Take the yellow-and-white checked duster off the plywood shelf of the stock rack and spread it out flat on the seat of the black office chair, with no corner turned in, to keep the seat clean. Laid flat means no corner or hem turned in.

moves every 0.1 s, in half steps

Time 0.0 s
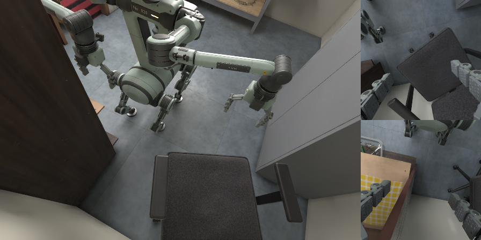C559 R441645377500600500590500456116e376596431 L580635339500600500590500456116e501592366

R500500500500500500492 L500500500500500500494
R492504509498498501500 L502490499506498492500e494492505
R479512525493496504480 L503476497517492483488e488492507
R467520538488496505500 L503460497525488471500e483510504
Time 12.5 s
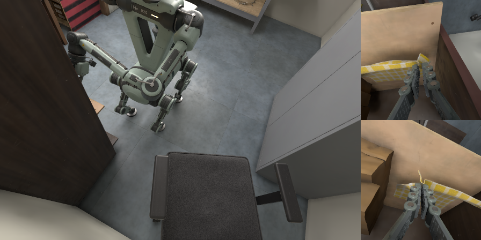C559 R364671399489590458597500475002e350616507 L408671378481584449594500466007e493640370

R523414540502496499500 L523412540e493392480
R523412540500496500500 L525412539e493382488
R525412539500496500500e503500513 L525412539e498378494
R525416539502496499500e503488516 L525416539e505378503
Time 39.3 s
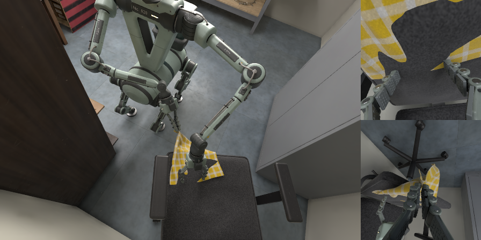C559 R528717367541572444581500559006e421661417 L549721300507591458599500517094e593621380

R489470515 L512506467494504499500
R480458517 L520506452493506498500
R470452517501502502500 L524506444492508499500
R464452517503504500500 L525506443492506499500
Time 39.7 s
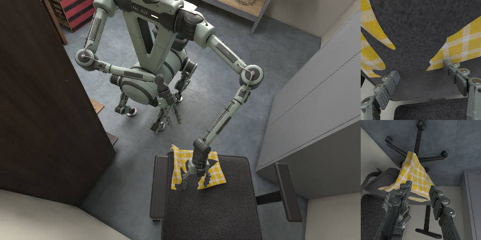C559 R524709371540572444581500558040e415657416 L553721291505588454599501512094e591622378

R462456514503506500500 L525506440490506498500
R455460509504508502500 L525506440490508498500
R451460504503510503500e465482505 L524506441490506498500
R447462502503510503500 L524506441489506496500
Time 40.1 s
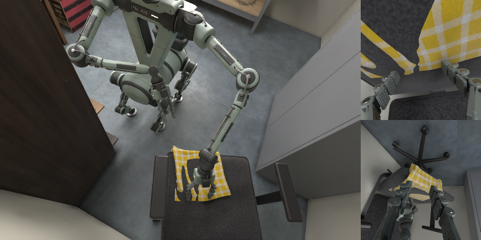C559 R514699374536573443584500553040e407652417 L557721278503585448600501508093e586624375

R444464502504510502500 L523506440489506496500
R443466500504510502500 L521506438490504498500
R445466499504510502500 L518506438490504498500
R452470501504510502500 L518508438490506498500
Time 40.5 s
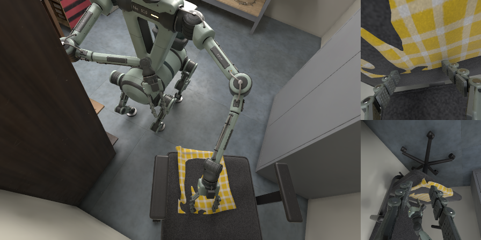C559 R502691374531575442588499547040e398647419 L561721265501581442600501503093e580628371

R462476501503508503500 L517506439490506498500
R479488499 L516506438490504498500
R493498498501502502500 L516506438489504499500
L514506444490504498500
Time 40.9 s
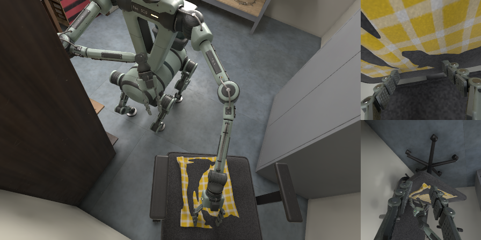C559 R496687374528576442590500544040e394644419 L564721252498577436600501499093e569637367

L512506459492502496500
L508508478495500497497
L506508492497500500509
L503508497
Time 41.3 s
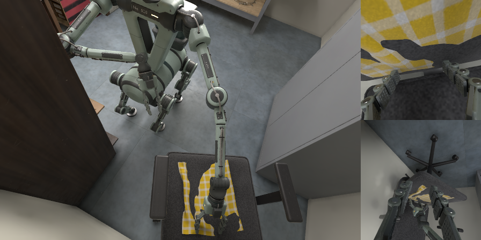C559 R496687374528577442590500544040e395644419 L566721246498574433600501498091e560643365

hold
hold
hold
hold
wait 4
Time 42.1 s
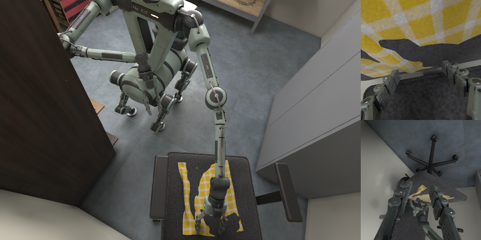C559 R496687374528577442590500544040e395644419 L566721246498574433600501498093e560644365

L499476511506500498500
L500448526509500498500
R500498500 L507432543513500500503e582414517
L506438557518502500506e574420527
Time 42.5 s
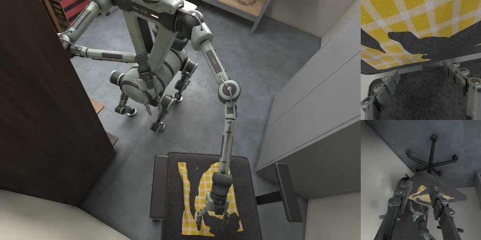C559 R496687374528577442590500544040e395644419 L566712251499578437600500498093e573631367

L509442570520500499500
R500500500 L510444578521500501509
L510444580523502502500
L509446583524502501503
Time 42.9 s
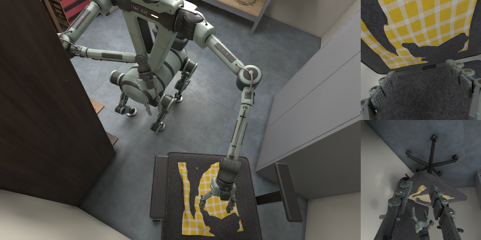C559 R496687374528577442590500544040e395644419 L568699267499586449600500498102e588619376

L509446586526500500500
L509446586526500500503
L509446586524500501500
L512446586524500501503
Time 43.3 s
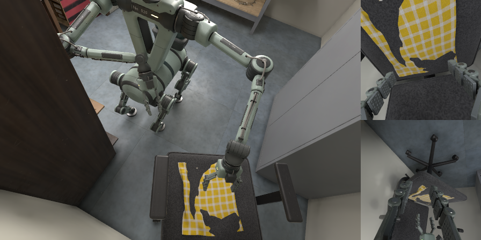C559 R496687374528577442590500544040e395644419 L570689284500593463600499498108e599615386

L511444585527500501500
L509444586527502501503
L509446586526502500500
L509448586526500500500
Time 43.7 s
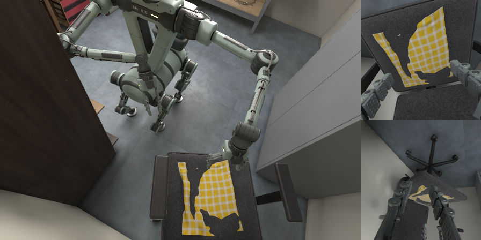C559 R496687374528577442590500544040e395644419 L573676305500598482600500498114e605615395

L507452575523500499500
L507462559518500500500
L504478533
hold
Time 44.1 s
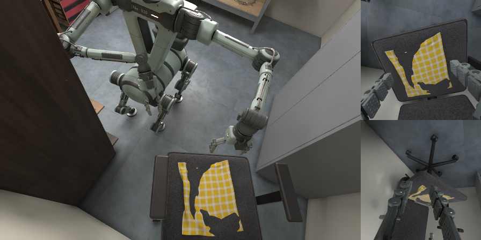C559 R496687374528577442590500544040e395644419 L574668317500600493600500498114e608615399

hold
hold
L505510493499492498500
L512522483497482497500
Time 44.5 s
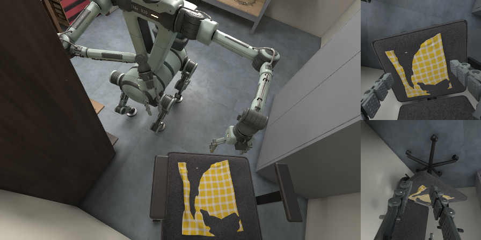C559 R496687374528577442590500544040e395644419 L574668317501600494600500501114e608615399

L516532476496474495500
L519536473493468495496
L520538471491466495500
L520540471491468495494
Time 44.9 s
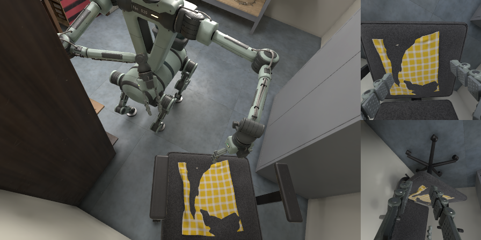C559 R496687374528577442590500544040e395644419 L578676311506599490597497524114e606615396

L520538471492468494500
Re500502500 L520536471492468494494e489494483
L518538472491468495500e487492482
L520536471491468495500
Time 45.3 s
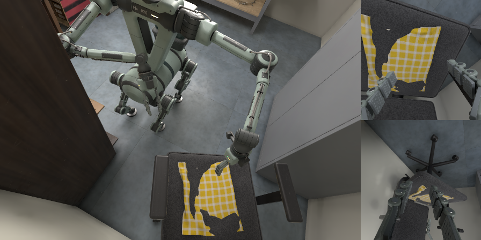C559 R496687374528577442590500544040e395644419 L583685304513598487588495548106e603614392

L520538471492468494497
L520540471492468494495
L519538473491468495500
L518536472491468495500
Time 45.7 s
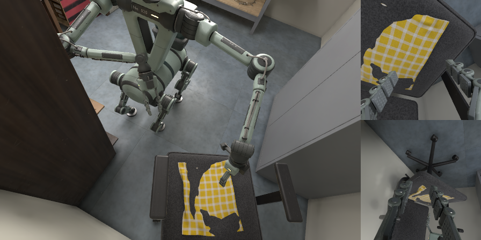C559 R496687374528577442590500544040e395644419 L587693299520597486575494566101e599615386

L520538471492468494500
L520538471492468494495
L519538473491468495500
L518538472491468495500
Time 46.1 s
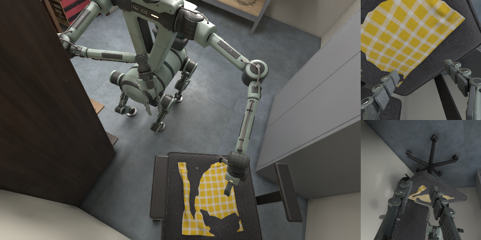C559 R496687374528577442590500544040e395644419 L592702291529595486553497585096e591617379

L518538472493468495500
L517536473493470495500
L510522484495482497500
L503506495499494498497e496518501
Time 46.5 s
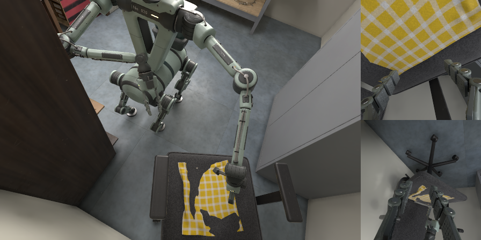C559 R496687374528577442590500544040e395644419 L595709286534593489534499594096e583622372

Le506522508
Le508522509
Le508522509
Le506524511
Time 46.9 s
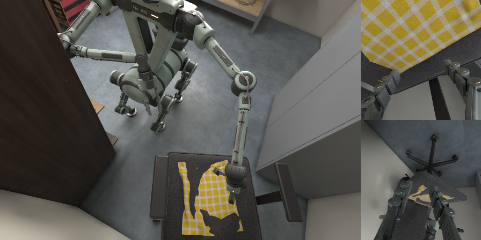C559 R496687374528577442590500544040e395644419 L595709286534593489534499594093e584627373

hold
Le502520506
Le502528509
Le501526507
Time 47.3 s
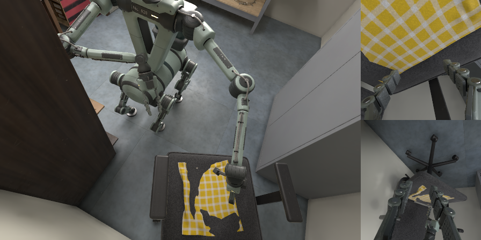C559 R496687374528577442590500544040e395645419 L595709286534593489534499594093e585632375

Le499520506
L502510496499496498500e491526502
L508528488497486497500e469526484
L510544484499480498500
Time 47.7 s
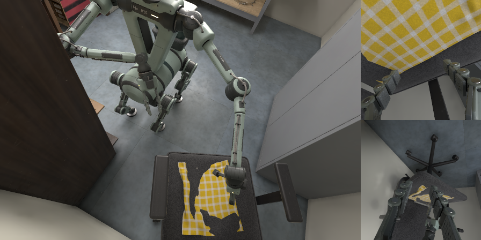C559 R496687374528577442590500544040e395644419 L596712285536593490529499596093e581637374

L507546484499482498500
L504542489499488498500
L502532496
L503520497
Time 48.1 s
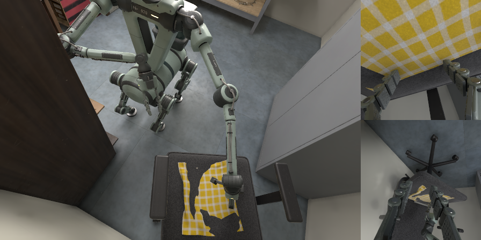C559 R496687374528577442590500544040e395644419 L597721283537593493519499598093e570642369

L513508497
L524508498500502500500
L534508500500504500500
L538508499
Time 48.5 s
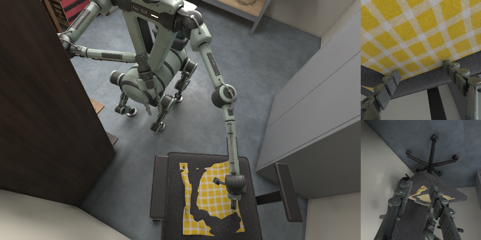C559 R496687374528577442590500544040e395644419 L601721282536593492521500598093e569642368

L543508498500504497500
L538508499500504497500
L534508500499504498500e461500481
L525506502e459498482
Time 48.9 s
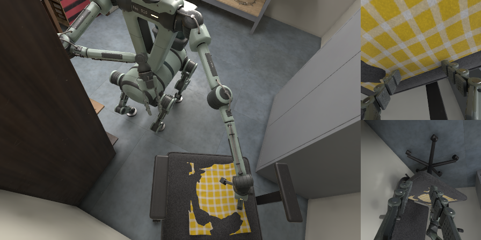C559 R496687374528577442590500544040e395644419 L608721281536593490524501597093e562642365

L514506504e475500489
hold
hold
hold
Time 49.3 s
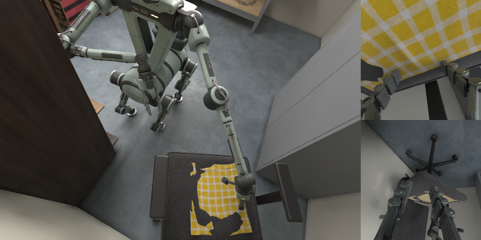C559 R496687374528577442590500544040e395644419 L610721281536593490524501597093e559641364

hold
hold
L501498502502502499500
L503492500504504499500
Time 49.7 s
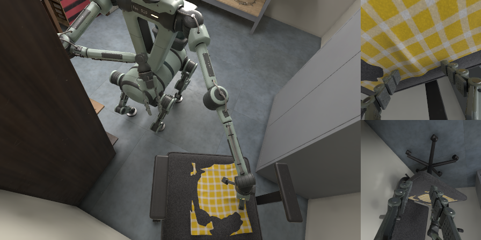C559 R496687374528577442590500544040e395644419 L610721281536593490525501597092e558641364

L500488497503504500500e531494513
L500482500500504500500e581496532
L495480509500504500500e597494544
L496478511500504500500e567492533
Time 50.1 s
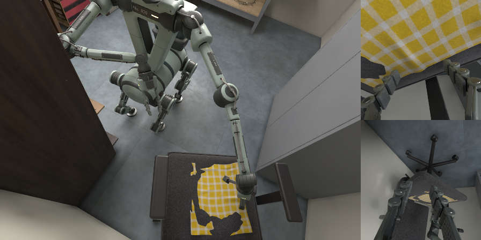C559 R496687374528577442590500544040e395644419 L609718282536593490528500596093e573640369

L494478508501506502503e539492522
L487466513503516503500
R500500500 L481454521504524505505
L473452527507528505500
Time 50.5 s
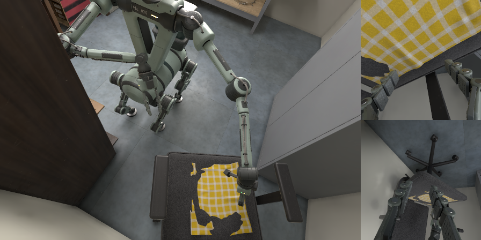C559 R496687374528577442590500544040e395644419 L607710285533593487539499592098e585636377

L469456531508532506500
L467456532509534508500
L467456532509534508504
L466458531509534508500
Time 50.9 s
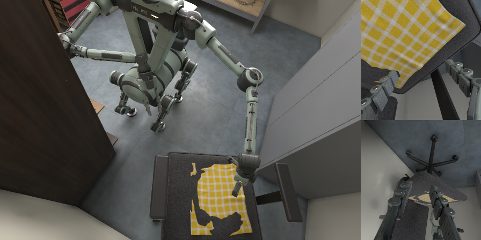C559 R496687374528577442590500544040e395644419 L600701291527595485558496581099e596630385

L467458532511536507503
L466458534509536505500
L464458532508534506500
L466458531509534508500
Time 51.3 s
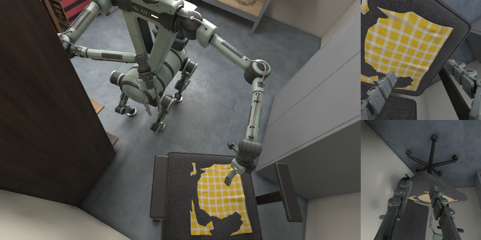C559 R496687374528577442590500544040e395644419 L593692299520597485578494562105e602625391

L466458531509536508505
L466458534509536508500
L466456534511534507503
L466456531511534507500
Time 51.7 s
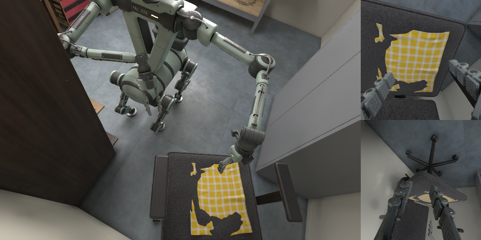C559 R496687374528577442590500544040e395644419 L585681307510599487593495536113e606621396

L466458531509534508500
L467458532508534506500
L466458531508534506504
L471464527508530506500
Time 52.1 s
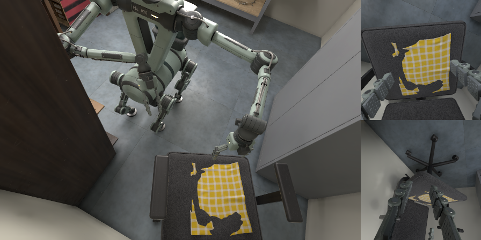C559 R496687374528577442590500544040e395644419 L578673314504600491599497513114e607618398

L477470522507524505500
L487484513504514502500
hold
hold
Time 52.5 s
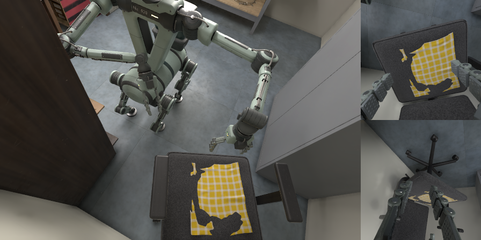C559 R496687374528577442590500544040e395644419 L574667318500600494600500497116e608618399

hold
hold
hold
hold
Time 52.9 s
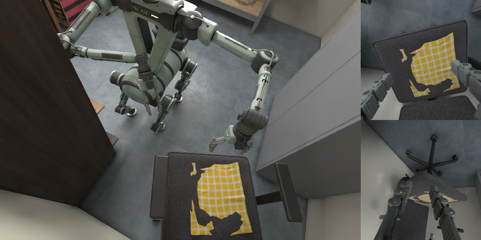C559 R496687374528577442590500544040e395644419 L574668318500600494600500498116e608618398

hold
hold
hold
hold
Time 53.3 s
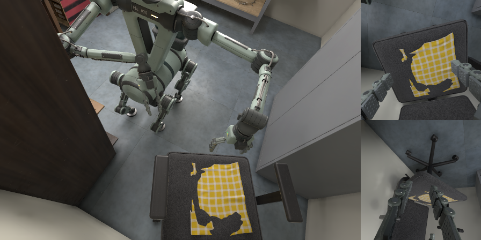C559 R496687374528577442590500544040e395644419 L574668318500600494600500498116e608618398

done
